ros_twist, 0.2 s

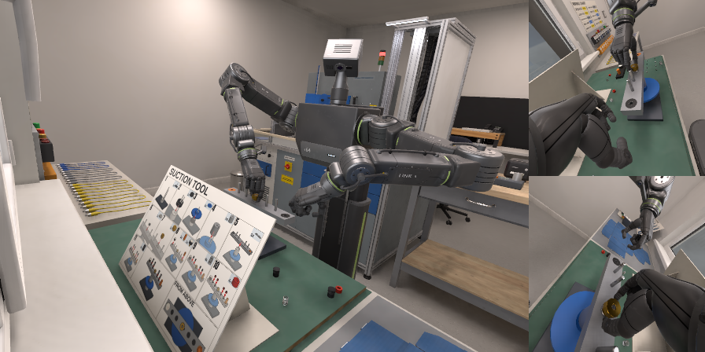R 443 5 975, 0 0 -100, 24 97 0, 21, tips 12 16 104, 12 62 106, 6 36 59, -8 34 53, -18 34 47. L 440 211 982, -21 -16 -96, -57 82 0, 17, tips 14 -19 90, 14 -60 92, 5 -37 62, -8 -34 55, -18 -33 50. Base. Camera 992 625 1273, -66 -70 -27, -74 66 8

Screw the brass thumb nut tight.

right_twist: {linear: {x: -0.003, y: 0.007, z: -0.002}, angular: {x: 0.00, y: 0.01, z: 0.50}}
right_gripper: {position: 0.021}
right_thumb: {thumb_x: 0.000, thumb_y: 0.000, thumb_z: 0.000}
right_index: {index_x: 0.000, index_y: 0.000, index_z: 0.000}
right_middle: {middle_x: 0.000, middle_y: -0.001, middle_z: 0.005}
right_ring: {ring_x: 0.000, ring_y: -0.006, ring_z: 0.002}
right_little: {little_x: 0.000, little_y: 0.000, little_z: 0.000}
left_twist: {linear: {x: 0.000, y: 0.000, z: 0.000}, angular: {x: 0.00, y: 0.00, z: 0.00}}
left_gripper: {position: 0.017}
left_thumb: {thumb_x: 0.000, thumb_y: 0.000, thumb_z: 0.000}
left_index: {index_x: 0.000, index_y: 0.000, index_z: 0.000}
left_middle: {middle_x: 0.000, middle_y: 0.000, middle_z: 0.000}
left_ring: {ring_x: 0.000, ring_y: 0.000, ring_z: 0.000}
left_little: {little_x: 0.000, little_y: 0.000, little_z: 0.000}
cmd_vel: {linear: {x: 0.000, y: 0.000}, angular: {z: 0.00}}
